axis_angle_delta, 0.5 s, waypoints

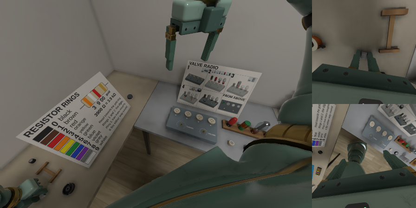R 341 -230 462, 0 0 -100, 0 -100 0, 110. L 315 428 15, 10 5 -99, 49 -87 0, 22. Base. Camera 123 -32 607, 58 -26 -77, -41 -91 0

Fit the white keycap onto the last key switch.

right position: 0.0 0.0 0.0
left position: 0.0 0.0 -0.4; rotation: 0.18 -0.28 -0.94 0.5; gripper: 1.4
base: 0.0 0.0 0.0
